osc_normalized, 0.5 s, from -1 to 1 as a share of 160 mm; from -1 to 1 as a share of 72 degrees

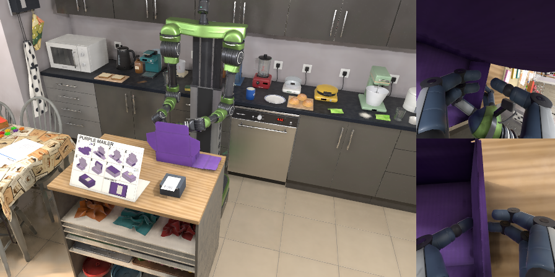R 515 -127 18, 57 -1 -82, -1 -100 1, 22, tips 0 -26 128, 12 18 127, -12 8 130. L 554 -66 133, 43 -57 -70, 14 -72 68, 15, tips 0 16 130, 12 -16 131, -12 -16 131. Base. Camera 2192 637 1249, -82 -22 -52, -28 96 4

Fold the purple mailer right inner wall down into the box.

[0.000, -0.002, 0.000, 0.000, 0.000, 0.000, 0.89, 0.000, 0.000, 0.000, 0.000, 0.000, 0.000, 0.000, 0.000, 0.000, 0.047, -0.434, -0.122, -0.067, -0.034, 0.072, 0.99, 0.000, -0.046, 0.000, 0.000, 0.057, 0.001, 0.000, 0.044, 0.000, 0.000, 0.000, 0.000]
